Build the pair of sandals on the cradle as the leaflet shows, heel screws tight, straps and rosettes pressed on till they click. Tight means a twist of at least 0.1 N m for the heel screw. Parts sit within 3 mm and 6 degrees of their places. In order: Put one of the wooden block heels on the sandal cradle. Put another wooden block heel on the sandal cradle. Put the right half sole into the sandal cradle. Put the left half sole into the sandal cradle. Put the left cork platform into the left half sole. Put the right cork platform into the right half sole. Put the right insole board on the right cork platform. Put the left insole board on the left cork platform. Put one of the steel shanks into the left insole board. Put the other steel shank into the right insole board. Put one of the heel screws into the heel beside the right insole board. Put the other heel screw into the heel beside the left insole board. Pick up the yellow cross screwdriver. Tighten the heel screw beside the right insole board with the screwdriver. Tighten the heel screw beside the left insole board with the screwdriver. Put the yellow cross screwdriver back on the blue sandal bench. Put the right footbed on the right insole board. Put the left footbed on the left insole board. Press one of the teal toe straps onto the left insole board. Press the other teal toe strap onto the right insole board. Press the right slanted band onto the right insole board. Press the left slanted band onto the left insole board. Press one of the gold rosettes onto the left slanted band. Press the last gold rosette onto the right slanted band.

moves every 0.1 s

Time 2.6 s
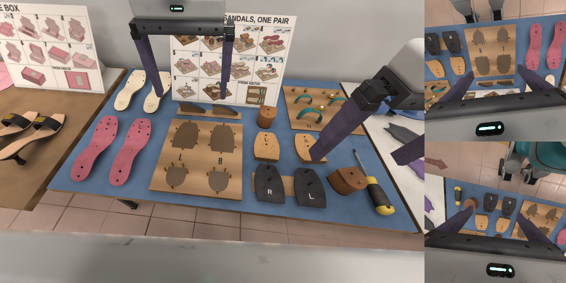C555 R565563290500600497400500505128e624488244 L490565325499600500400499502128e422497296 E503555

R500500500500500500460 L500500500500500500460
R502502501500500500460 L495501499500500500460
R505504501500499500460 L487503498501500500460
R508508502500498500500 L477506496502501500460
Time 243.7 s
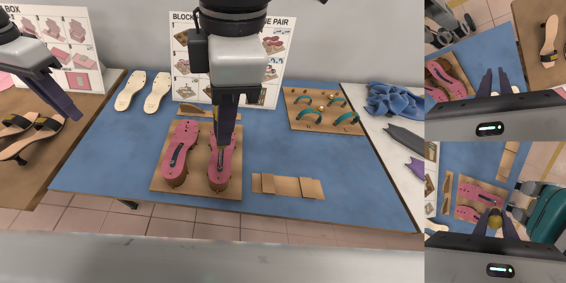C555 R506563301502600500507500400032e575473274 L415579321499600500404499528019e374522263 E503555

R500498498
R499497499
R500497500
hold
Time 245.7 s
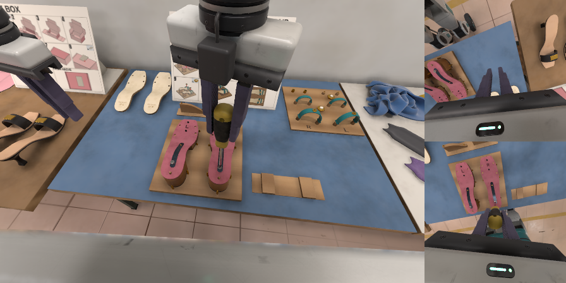C555 R506562299501600502593500464032e581484284 L415579321499600500404499528019e374522263 E503555

R500500499500455500500e503513510
R500500500500455500500
R499500500500455500500
R500500500500455500500
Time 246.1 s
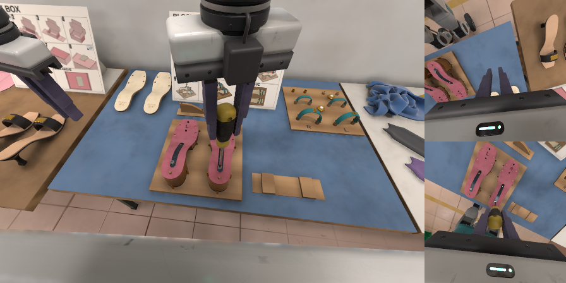C555 R507562298499600502595500531032e582490289 L415579321499600500404499528019e374522263 E503555

R500500500500455500500
R500500500500456500500e500511508
R500500500500456500500
R500500499500455500500
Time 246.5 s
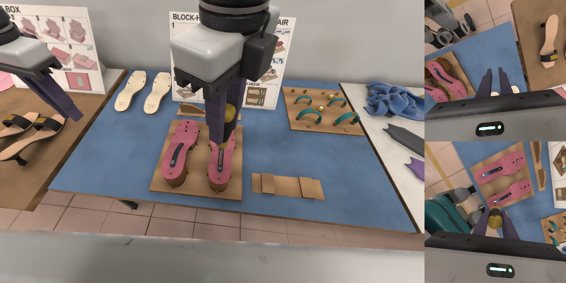C555 R509562298498600501555500584032e582496293 L415579321499600500404499528019e374522263 E503555

R501500500500455500500
R501500500500455500500
R500500500500455500500
R499500500500455499500e497510505
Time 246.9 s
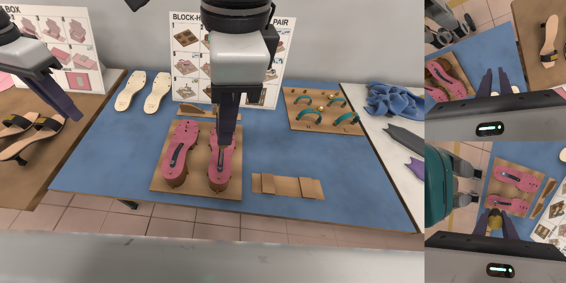C555 R510562299497600500489500599032e583502296 L415579321499600500404499528019e374522263 E503555

R499500500500455499500
R500500500500455500500
R500500500500455500500
R501500500500455500500
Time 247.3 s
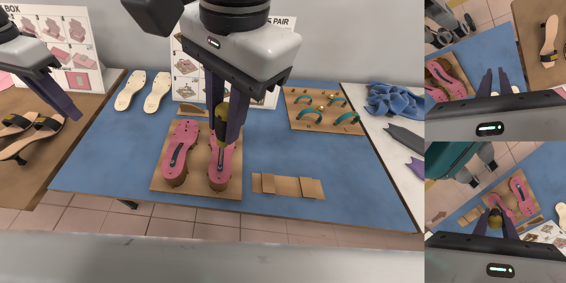C555 R510562300498600499429500570032e582507298 L415579321499600500404499528019e374522263 E503555

R499500499500455499500e498508504
R499500500500455499500e500498500
R501500501500455500500e501497499
R500499501499457500500
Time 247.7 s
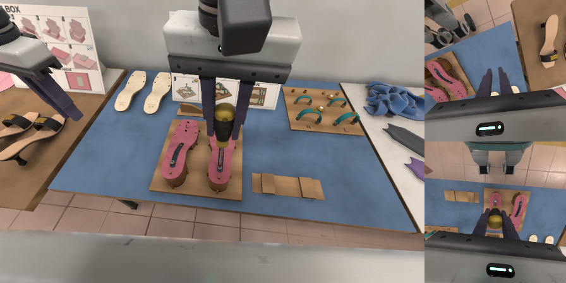C555 R509562301500600498400500510032e582509299 L415579321499600500404499528019e374522263 E503555

R500500500500472500500
hold
R500500500500498500500
hold
